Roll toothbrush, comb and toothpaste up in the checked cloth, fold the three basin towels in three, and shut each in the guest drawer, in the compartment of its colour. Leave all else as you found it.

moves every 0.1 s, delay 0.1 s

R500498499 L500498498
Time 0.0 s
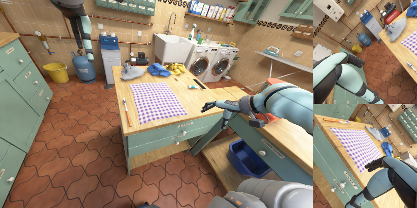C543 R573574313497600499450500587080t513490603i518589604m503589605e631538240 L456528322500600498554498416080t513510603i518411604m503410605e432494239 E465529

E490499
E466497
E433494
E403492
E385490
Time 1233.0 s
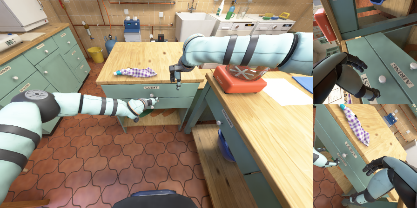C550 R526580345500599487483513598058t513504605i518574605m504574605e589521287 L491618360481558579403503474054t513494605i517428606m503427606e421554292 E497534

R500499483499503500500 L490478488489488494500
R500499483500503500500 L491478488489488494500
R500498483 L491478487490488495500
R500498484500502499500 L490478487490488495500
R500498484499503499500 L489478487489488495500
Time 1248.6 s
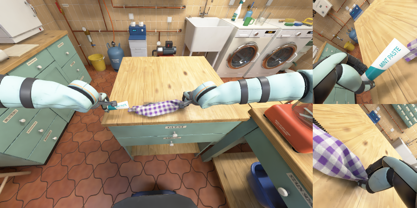C550 R539602331497600504501496600000t513536603i517548605m503550605e603529282 L442596325499600498524499403017t513475604i518446605m503444605e390520270 E497534

R500498505 L500492514500503500500
R500498504 L500492513501503500500
R500498502 L501495507
hold
L500498499
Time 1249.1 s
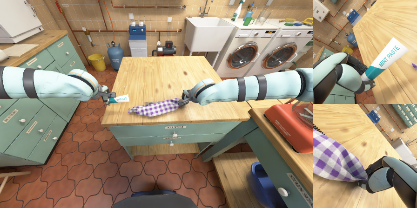C550 R539602334497600504501497600000t513536603i517548605m503550605e602530282 L442593332499600498518499402017t514475604i518446605m503444605e391520270 E497534

hold
L500498501500501500500
L500500513500502500500
L501501526500503500500
L502501532500503500500
L502499533501503500500
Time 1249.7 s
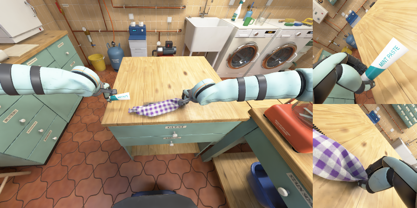C550 R539602334497600504501496600000t513536603i517548605m503550605e602530282 L442593338499600498516498401017t514475604i518446605m503444605e393522273 E497534

L503499532501504500500t500486496e516505515
L503499531501504500500e517507516
Re497498502 L503497532501504500500e517510516
L502498533501504500500
L502497533501503500500
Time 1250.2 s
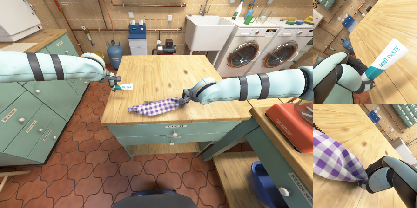C550 R539601333497600504501496600000t513536603i517548605m503550605e602528281 L444592356499600498509498400017t513475604i518446605m503444605e401524280 E497534

L502500531501503500500
L502504523
L501509514
L501510510
L500510509
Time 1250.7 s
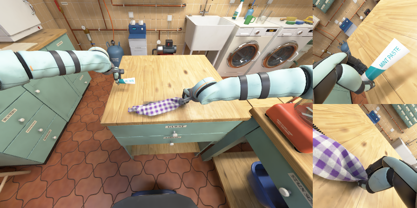C550 R539601333497600504501496600000t513536603i517548605m503550605e602527281 L445595371499600498505498400017t513475604i518446605m503444605e410531286 E497534

L500508505
L500506500
L500506497
L500506497
hold
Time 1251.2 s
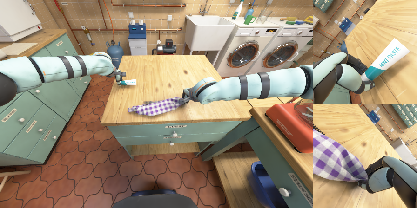C550 R539601333497600504501496600000t513536603i517548605m503550605e602527281 L446600374499600498505499400017t513475604i518446605m503444605e412535288 E497534

L500499499
hold
hold
hold
hold
L500498498
hold
L500498498
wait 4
Lt500489497i499507498m501504499
Lt500496499i500502499m500501499
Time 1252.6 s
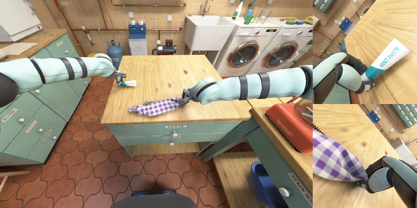C550 R539601333497600504501496600000t513536603i517548605m503550605e602527281 L446601374499600499505499400017t513475604i518446605m503444605e412536288 E497534

Lt500501500i500499500m500499500
Lt500501500
Lt500502500i500498500m500498500
Lt500502500i500498500m500497500
Lt500505500i500494500m500495500
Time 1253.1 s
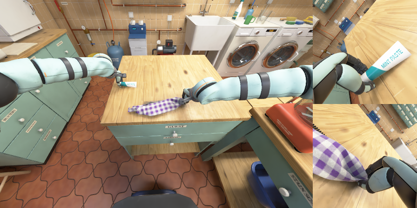C550 R539601333497600504501496600000t513536603i517548605m503550605e602527281 L446601374499600499505499400022t513478604i517444605m503442605e412536288 E497534

Lm500497500
hold
Lt500502500
Lt500503500i500498500m500498500
Lt500506500i500495500m500495500
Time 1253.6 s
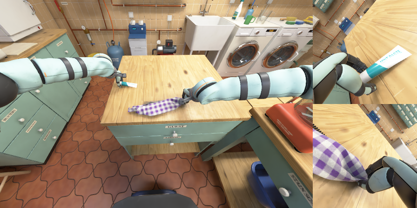C550 R539601333497600504501496600000t513536603i517548605m503550605e602527281 L446601374499600499505499400031t512482604i517439605m503438605e412536288 E497534

hold
hold
hold
hold
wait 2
L500493498
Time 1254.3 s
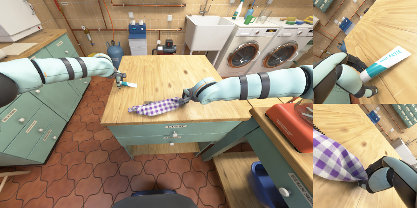C550 R539601333497600504501496600000t513536603i517548605m503550605e602527281 L446601374499600499505499400041t512488604i518434605m503434605e412536288 E497534

L501487497
L501485497
L500485497
L501485497
L503487496
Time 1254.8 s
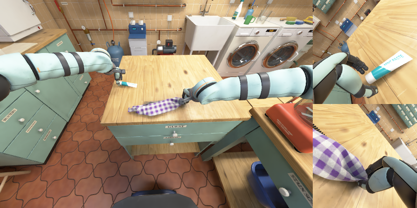C550 R539601333497600504501496600000t513536603i517548605m503550605e602527281 L446595373499600499505499400041t512488604i518434605m503434605e411533287 E497534

L510491488e503491499
L518493479
L521494475
L521496474
L522495475
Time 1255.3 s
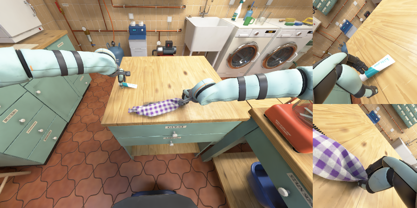C550 R539602333497600504501496600000t513536603i517548605m503550605e602528282 L454592365499600499505499400041t512488604i518434605m503434605e410528286 E497534

L522495474
L522494474
L521493474
L522494474
L523496474e510490501
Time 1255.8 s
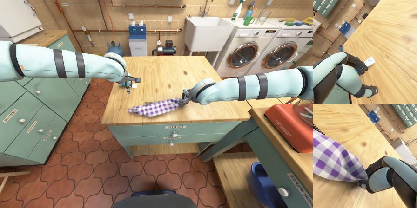C550 R539602333497600504501496600000t513536603i517548605m503550605e602528282 L466590350499600499505499400041t512488604i518434605m503434605e411522285 E497534

L523497473
L520497475
L512497484
L504498494
hold
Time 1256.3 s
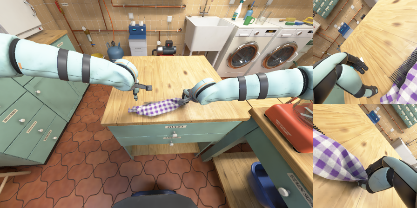C550 R539602333497600504501496600000t513536603i517548605m503550605e602528282 L475589339499600499505499400041t512488604i518434605m503434605e416517285 E497534

hold
hold
hold
L494503488501500500500t500503500i500497500m500497500
L488507478502500500500m500498500
L485508474t500505500i500495500m500495500
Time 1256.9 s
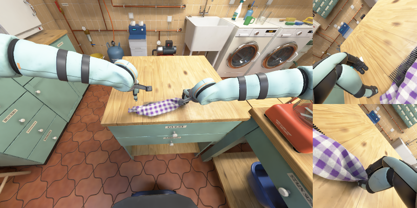C550 R539602333497600504501496600000t513536603i517548605m503550605e602528282 L474589337499600499505499400042t512488604i518433605m503433605e415517284 E497534

L484509475501500500500
L489510483
L496511492
L499512496
L499511496
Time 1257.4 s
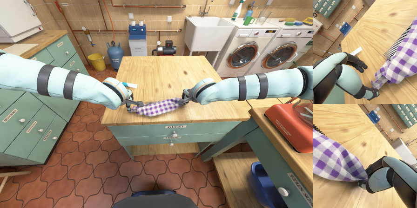C550 R539602333497600504501496600000t513536603i517548605m503550605e602528282 L468595328499600502505502400051t512493604i518429605m503428605e408519282 E497534

L499508496
L499505498
L499505499
L499506499
L500506499
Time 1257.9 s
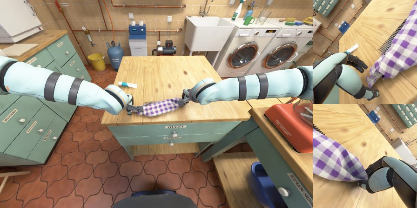C550 R539602333497600504501496600000t513536603i517548605m503550605e602528282 L468601327499600501505501400051t512493604i518429605m503428605e408522284 E497534

L500504499
L500502498
Lt501500500
hold
hold
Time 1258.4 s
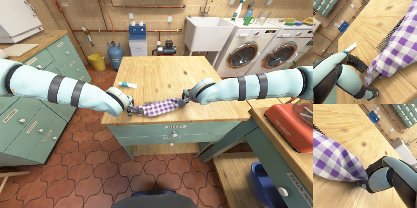C550 R539602334497600504501496600000t513536603i517548605m503550605e602528282 L468603327499600501504501400051t512492604i518429605m503428605e409523284 E497534

Lt501499501i500501500m500501500
Lt501492500i500504500m500502500
Lt502483498i500510499m500505499
Lt502475496i500515499m500508499
Lt502474495i500514498m500509499
Lt500507501i500495500m500500501
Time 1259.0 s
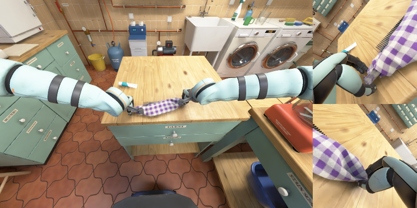C550 R539602334497600504501496600000t513536603i517548605m503550605e602528282 L468603327499600501504501400027t513477603i518440605m503434605e409523284 E497534

Lt499517503i500490501m500497501
Lt499519503i500487501m500495501
Lt499514502i500494501
Lt499513501i500499500m500499500
Lt500512501i500502500
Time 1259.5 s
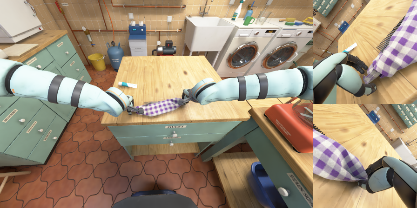C550 R539602333497600504501496600000t513536603i517548605m503550605e602528282 L468603327499600501505501400038t513482604i518431605m503432605e409523284 E497534

Lt500513501
Lt500502501i500505500m500505500
Lt500499500i500501500m500501500
Lt500490498i500505499m500503499
Lt501481496i500511499m500505499
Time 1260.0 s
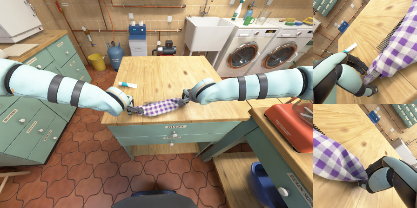C550 R539602334497600504501496600000t513536603i517548605m503550605e602528282 L468602327499600501505501400038t513486605i518434605m503435605e409523284 E497534

Lt502476494i500514497m500507498
Lt501481495i500511498m500506499
Lt499513503i500494501m500498501
Lt498519505i500489503
Lt499518504m500495502
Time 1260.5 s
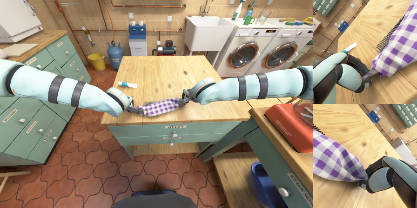C550 R539602333497600504501496600000t513536603i517548605m503550605e602528282 L468603327499600501505501400015t513471602i518445604m503440604e409523284 E497534

Lt499513502i500494501m500498501
Lt500502501i500502500
Lt500496500i500506499m500503500
Lt501489498i500511498m500505499
Lt501483495i500513497m500507498
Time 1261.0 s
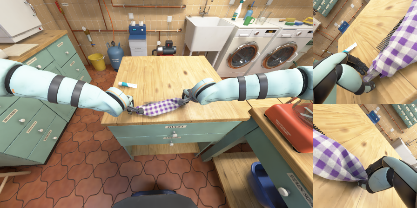C550 R539602334497600504501496600000t513536603i517548605m503550605e602528282 L468603327499600501504501400025t513477604i518440605m503438606e409523284 E497534

Lt501484495
Lt502483493i500511496m500507498
Lt501489496
hold
Li499508498m500503500
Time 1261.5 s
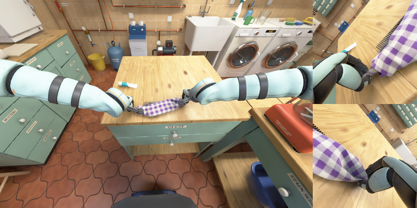C550 R539602333497600504501496600000t513536603i517548605m503550605e602528282 L468603327499600501505501400001t514462600i518450603m503446603e409523284 E497534

Lt501491497m500503500
Lt502490496i499510497m500504499
Lt502489495i499511496m500504499
Lt502488495i499512496m500505499
hold
hold
Lt502487494i500513495m501505498
Lt502486494
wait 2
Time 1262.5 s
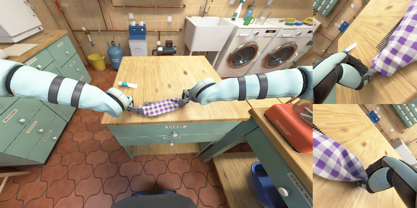C550 R539602334497600504501496600000t513536603i517548605m503550605e602528282 L468603327499600501505501400000t513461601i518450604m504448604e409523284 E497534

Lm500506498
L500500500t502486493i499514495
R500498500 L500498502
R500497501 L500496503
R500496501 L501494504t502485493e502496500
R500496501 L501493504e505496501
R502497505 L504494508i499515494
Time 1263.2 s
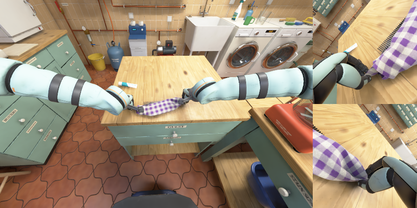C550 R539601334497600504501496600000t513536603i517548605m503550605e602528282 L468602328499600501505501400000t513461602i518450605m504449604e409522284 E497534

R505498510 L507497514m500506497
R507497513 L508497517
R507499513 L507498517
R507499512 L507498517501500500500
R508499512 L507498517
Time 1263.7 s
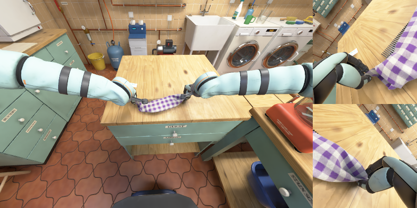C550 R542600339497600503501497600000t513536603i517548605m503550605e602528281 L471600335499600501505501400000t513461602i519450605m503449604e413522286 E497534

R508499513 L508497516
R508499513 L509497515
R509499512 L508498515
R509499513 L508498515
R509500513 L508498515
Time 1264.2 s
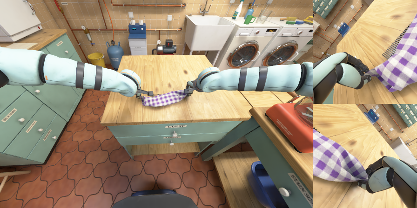C550 R547600347497600503501497600000t513536603i517548605m503550605e602529282 L476599345499600501505501400000t513461602i519450605m503449604e420524289 E497534

R508500513 L508499515
R508498514 L509499516
R508497514 L508499517e517507505
R508497513 L507499517
R508497512 L506499516
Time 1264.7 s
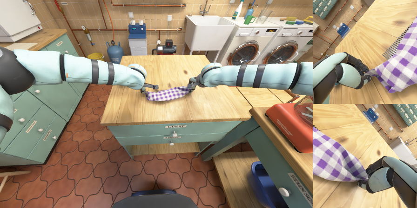C550 R552601355497600503501497600000t513536603i517548605m503550605e601531283 L481600355499600501505501400000t513461602i519450605m503449604e427528291 E497534

R505499507 L503500509
R501498502
hold
hold
hold
